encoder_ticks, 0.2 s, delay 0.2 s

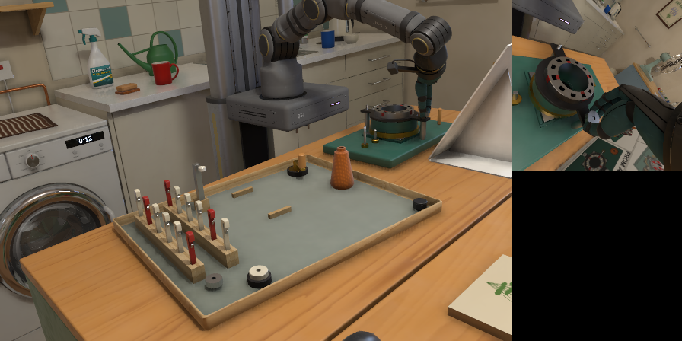R joints 16 58 16 54 16 90 -126, 534 8 955, 0 0 -100, -46 89 -1, 19, tips 13 24 104, 18 55 105, 3 55 105. Torso joints 588. Base. Camera 1101 -998 1264, -72 59 -36, 66 74 -9
2235,2710,2235,2661,2235,3071,620,19,13,24,104,18,55,105,3,55,105,588,0,0,2048

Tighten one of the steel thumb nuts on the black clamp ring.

2296,2444,2194,3115,2498,2580,926,4,15,39,100,18,48,103,3,50,103,588,0,0,2048
